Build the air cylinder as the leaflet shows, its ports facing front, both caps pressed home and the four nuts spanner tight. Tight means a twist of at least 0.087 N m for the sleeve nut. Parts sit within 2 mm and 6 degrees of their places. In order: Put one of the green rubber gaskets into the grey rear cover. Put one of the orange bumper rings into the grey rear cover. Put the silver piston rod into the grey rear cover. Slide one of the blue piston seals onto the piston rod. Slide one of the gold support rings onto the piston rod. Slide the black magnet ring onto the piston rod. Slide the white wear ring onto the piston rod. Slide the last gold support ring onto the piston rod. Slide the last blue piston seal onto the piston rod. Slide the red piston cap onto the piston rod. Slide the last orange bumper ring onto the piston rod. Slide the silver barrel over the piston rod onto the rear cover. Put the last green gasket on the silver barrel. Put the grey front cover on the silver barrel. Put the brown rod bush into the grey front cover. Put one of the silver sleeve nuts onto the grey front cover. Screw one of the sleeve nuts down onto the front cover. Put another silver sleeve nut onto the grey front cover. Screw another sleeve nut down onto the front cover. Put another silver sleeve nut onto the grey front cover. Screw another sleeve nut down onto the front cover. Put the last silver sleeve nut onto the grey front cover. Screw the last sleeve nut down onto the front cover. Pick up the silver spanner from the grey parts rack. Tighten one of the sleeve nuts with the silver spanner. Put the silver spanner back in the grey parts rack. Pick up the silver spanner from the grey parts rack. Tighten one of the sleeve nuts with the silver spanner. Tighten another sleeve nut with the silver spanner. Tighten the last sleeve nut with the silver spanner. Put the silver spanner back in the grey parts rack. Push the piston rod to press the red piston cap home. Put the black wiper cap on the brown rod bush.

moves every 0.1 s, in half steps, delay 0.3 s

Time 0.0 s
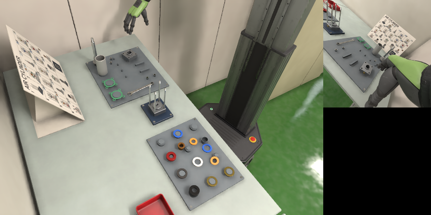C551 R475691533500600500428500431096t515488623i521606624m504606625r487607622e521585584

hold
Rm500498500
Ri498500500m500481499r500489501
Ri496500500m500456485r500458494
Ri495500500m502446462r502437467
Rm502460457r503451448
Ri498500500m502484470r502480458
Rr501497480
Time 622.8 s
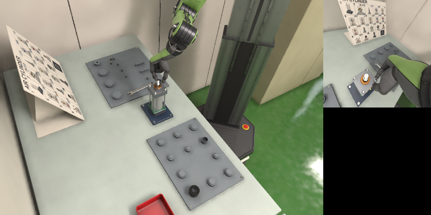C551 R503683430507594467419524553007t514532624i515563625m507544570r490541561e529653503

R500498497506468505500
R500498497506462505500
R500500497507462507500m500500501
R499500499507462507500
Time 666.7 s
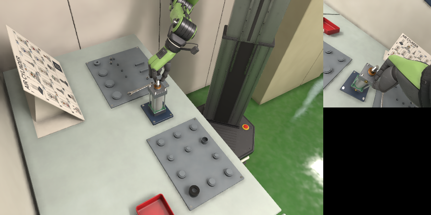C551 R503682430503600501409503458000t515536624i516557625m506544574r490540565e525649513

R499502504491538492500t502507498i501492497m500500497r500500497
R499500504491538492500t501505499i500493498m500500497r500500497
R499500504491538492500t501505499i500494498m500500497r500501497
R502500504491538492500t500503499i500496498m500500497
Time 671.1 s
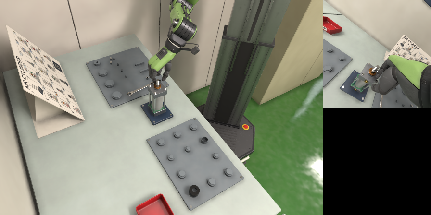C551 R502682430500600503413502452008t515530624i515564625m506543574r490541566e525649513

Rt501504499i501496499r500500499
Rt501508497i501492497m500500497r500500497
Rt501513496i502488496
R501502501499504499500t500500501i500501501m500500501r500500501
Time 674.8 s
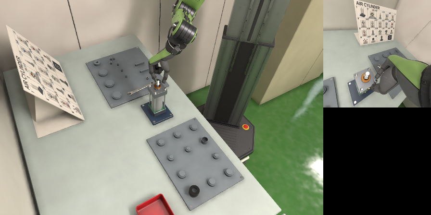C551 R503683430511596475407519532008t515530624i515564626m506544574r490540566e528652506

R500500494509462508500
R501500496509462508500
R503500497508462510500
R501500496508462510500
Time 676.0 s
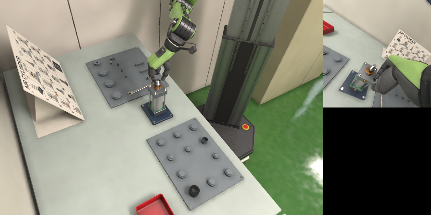C551 R502682431502600501410502456009t515530624i515564626m506544574r490540566e525649513

R500502503500500500500
hold
hold
hold
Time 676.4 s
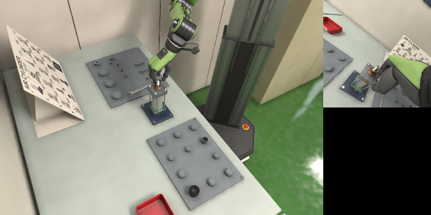C551 R502682430500600503413501451008t515530624i515564626m506544574r490540566e525649514

R503504497
hold
hold
hold
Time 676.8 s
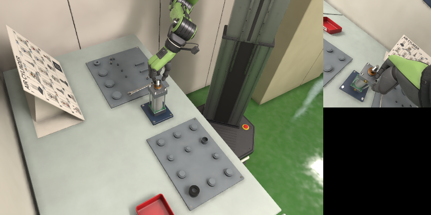C551 R502682430500600503413501451008t515530624i515563626m506544574r490540566e525649514

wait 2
Rt500501500i500498500
Rt500503499i500497499
Rt500507498i501493498m500500498r500500498
Rt501511497i502490497m500500497r500500497
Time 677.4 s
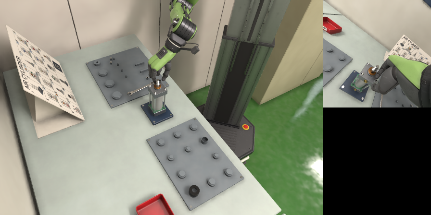C551 R502682430500600503413501451008t515530624i515563626m506544574r490540566e525649514

R501502499500500500500t501511497i502490497m500500497r500500497
Rt499498501i499501501m500499501r500500501
Rt500497501i499502501
Rt500501500i500498500m500499499r499500500
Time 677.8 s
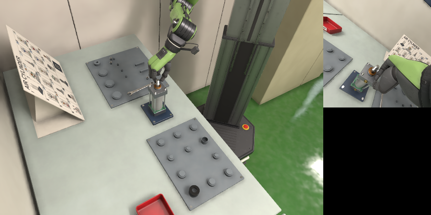C551 R502682430500600503413502451000t516537623i517556624m506545573r490541564e525649514

Rt500499501i500501501m500499500r500500501
R499508501500506497500t500502500i500498499
R500504503498514496500t501508498i501493497m500500498r500500498
R500502503495522493500t501511496i501489496m500500497
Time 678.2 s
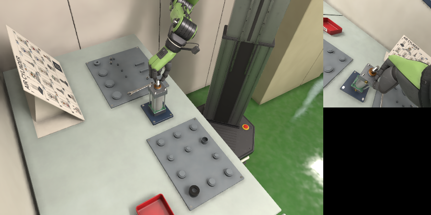C551 R503682429500600502413502451000t515535623i516557625m507544573r490540565e525649513

R497504503492530490500t501510497r500500497
R497510506491536489500m500500497r500500497
R495516509492538488500i501494498m499500497
R493518510494540489500m499500497r500500497
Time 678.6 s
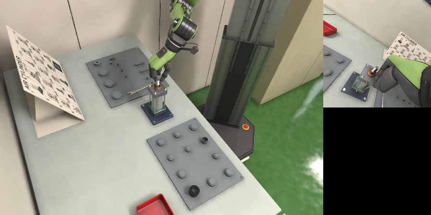C551 R503681429505600498407503464000t516542621i517552623m507544572r490540563e525649512

R495516512495540488500t500493502i499507502m500499504r500500505
R495512512495534490500t500495502i498509503
R495510512495528493500i498509503
R498506511498518496500
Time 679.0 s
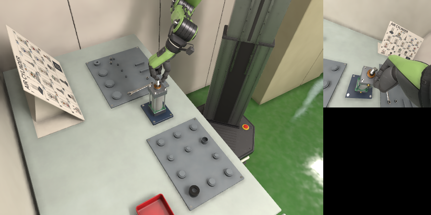C551 R503682428511599488401509490000t515538623i518550623m506544570r490540561e526650509

hold
hold
hold
Ri500499500
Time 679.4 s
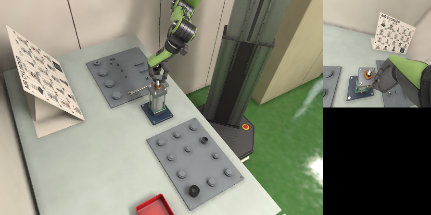C551 R502682430512598485401513503002t515534625i516558625m507544574r490541566e526651509

hold
hold
hold
hold
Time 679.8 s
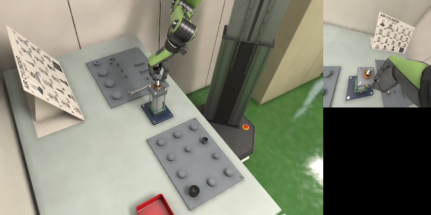C551 R502682430512598485401512503002t515535625i516559626m507544574r490541566e526651509

hold
hold
hold
hold
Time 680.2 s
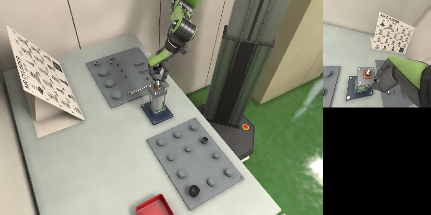C551 R502682430512598485401512503002t515534625i516559626m507544574r490541566e526651509

hold
hold
hold
hold
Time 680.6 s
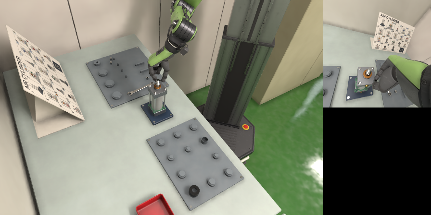C551 R503682430512598485401512503002t515535625i516559626m507544574r490541566e526651509

hold
hold
hold
hold
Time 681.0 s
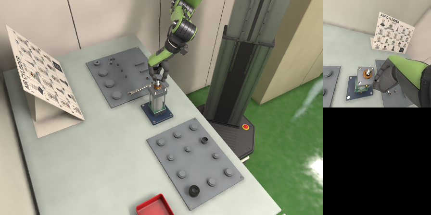C551 R503682430512598485401512503002t515535625i516559626m507544574r490541566e526651509

hold
hold
hold
hold
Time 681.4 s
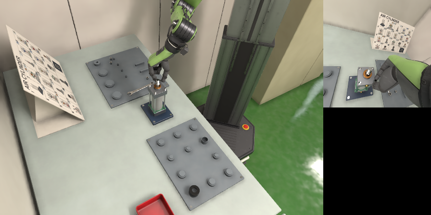C551 R503682430512598485401512503002t515535625i516559626m507544574r490541566e526651509

hold
hold
hold
hold
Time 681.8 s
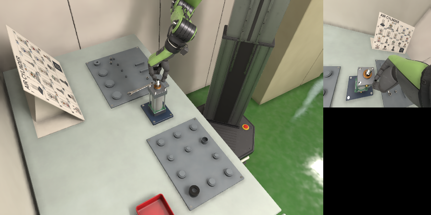C551 R503682430512598485401512503002t515535625i516559626m507544574r490541566e526651509

hold
hold
R501506499497510497500t500501500i500499500
R501506499496518496500
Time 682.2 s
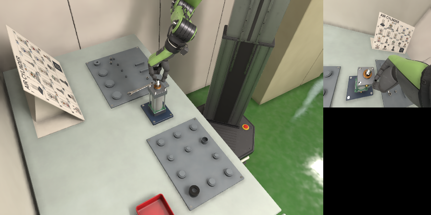C551 R503682430512598485401512503002t515535625i516559626m507544574r490541566e526651509

R501506499494528495500t500501500
R503506497494534492500i500499500
R503506497493536493500
R501506499493536493500
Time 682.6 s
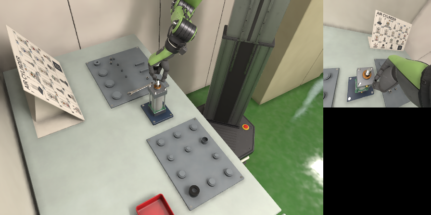C551 R503682430512597480402515514001t515535625i516558626m507544574r490541566e527651508

R501506499493538493500
R503506497493538493500
R503506497494532495500
R503506497496524496500t500497500i500503500
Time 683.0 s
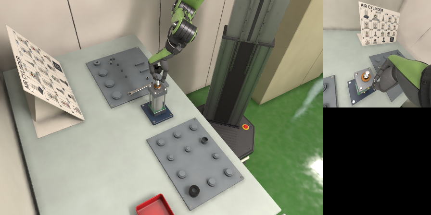C551 R503682430510596472410521539001t515535625i516558626m507544575r490541566e528652505

Rt500495500i499506500
hold
R500502497500500500500
hold
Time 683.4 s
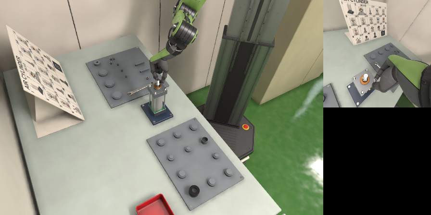C551 R503683430507594468419524553004t515533625i516561626m507544575r490541566e529653503

hold
hold
hold
hold
hold
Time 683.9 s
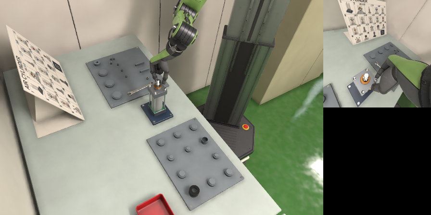C551 R503683430507594468419524553008t515531625i515564626m507544574r490541566e529653503

R499498499
hold
R500498500
hold
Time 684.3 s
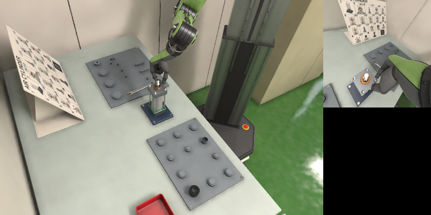C551 R503683430507594468419524553008t515531625i515564626m507544574r490541566e529653503

hold
hold
R500500500501492501500
R499500499503482503500
R499500499506472503500
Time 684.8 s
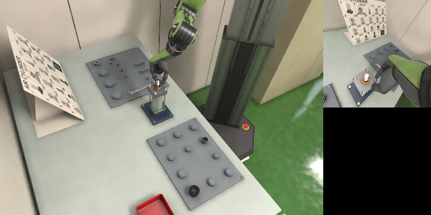C551 R503683430507594468419524553008t515531625i515564626m507544574r490541566e529653503

R499498499507464504500
R500498497507462507500
R500500497507462507500
R500500497507462507500
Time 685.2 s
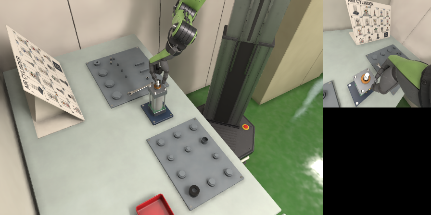C551 R503683430510595472411521541008t515531625i515564626m507544574r490541566e528652505

R498500496507462507500
R500500494509462508500
R501500496509462508500
R503500494508462510500
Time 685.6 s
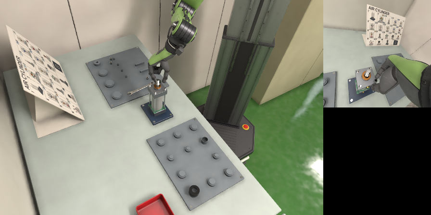C551 R503683430512597480402515516008t515531625i515564626m507544574r490541566e527651508

R501500493508462510500
R501500493508462510500m499500500
R502500491509462511500
R502500491509462511500
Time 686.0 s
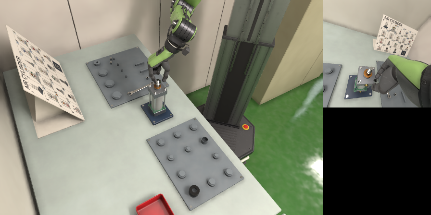C551 R502683431510599490401509490008t515531625i515564626m507544574r490541566e526650511

R505502491508464510500
R507502490506470508500
R507502490503476505500
R505502488502486504500t500506500i501493500
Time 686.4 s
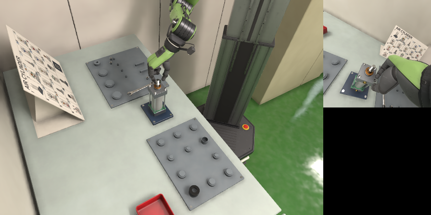C551 R502682431504600500407504464009t515530625i515564626m506544574r490541566e525649513

Ri501494500
Rt500503499i500497499
Rt500507498i501493498m500500499r500500499
R500502500499504499500t500501500i500499500m500499500r500499500
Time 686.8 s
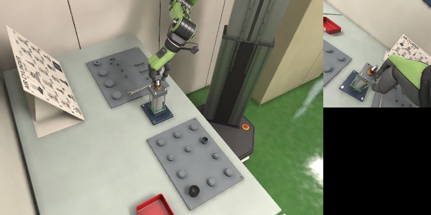C551 R502682430500600503413501451007t515531625i515563626m506544574r490541566e525649514

R501502499496512496500t500503499i500497499
R500504500494522492500t501508498i501492498m500500498r500500498
R499504501492530490500t501511496i502489496m500500497r500500497
R499504504492536488500m500500497r500500497
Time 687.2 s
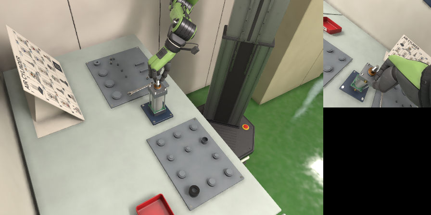C551 R502682430501600502412502453000t515535624i516558626m506544574r490540566e525649513

R497508506492538488500t500507498i501494498m500500497r500500497
R496516507494540489500t500505499i500495498m500500497r500500497
R493518507494538489500t501506499i501492497m500500497r500500497
R496518507494538489500t501505499i501492497m500500497r500501497
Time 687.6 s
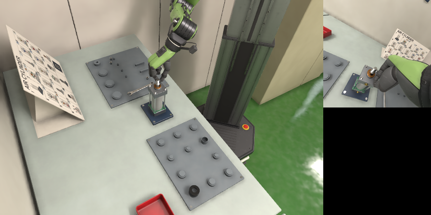C551 R503681429506600495405504469000t516542622i517552624m506544572r490540563e525649511

R496518504494540489500t501503500i501494498m500500497r500501497
R497502497500500500500t501495502i499506502m500499505r500499506
R497500495m500499505r500500507
Rm499499505r500500507
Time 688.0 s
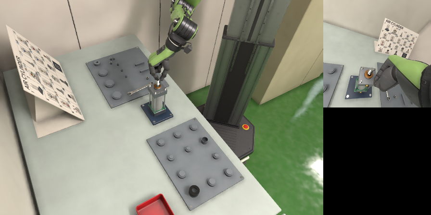C551 R503680430511599487401510495000t514541623i517550623m507545569r490541558e526650510

hold
hold
hold
hold
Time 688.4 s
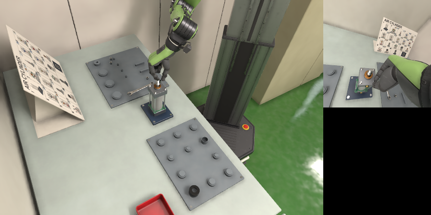C551 R503680430511599486401510495000t515536625i516556625m507544573r490540565e526650509

R501502499501492501500t500494500i499506500
R503504497504482504500
R504504496504478504500
R503500497503486503500
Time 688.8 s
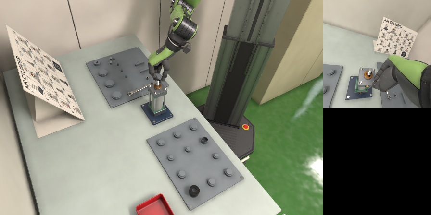C551 R503680430510599487401510494000t515536625i516558626m506543574r490540566e526650510

hold
hold
hold
Rt500503499i500498499
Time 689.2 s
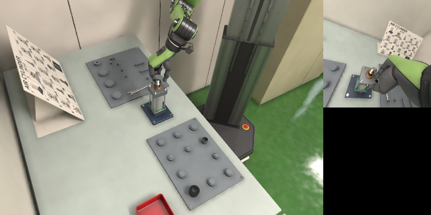C551 R503681429509599491402508483008t515530625i515563626m506543574r490540566e526650510

Rt501507498i501494498m500500499r500500499
Rt500504500i500497500m501500500r501500500
Rt500502501i500498501r501500500
Ri499498501r500500501
Rt500504499i500496499m499500500r499500500
R500502500499504499500t500501500i500498500
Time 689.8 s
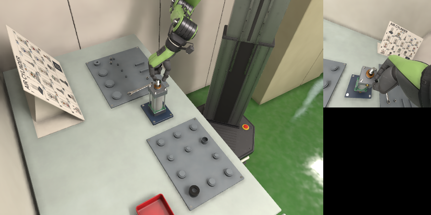C551 R503681429509599490402508483002t515535624i516560625m507543574r490540566e526650510

R501504501497512497500
R503504500495522493500i500501500
R503506500494530492500
R503506500492536490500
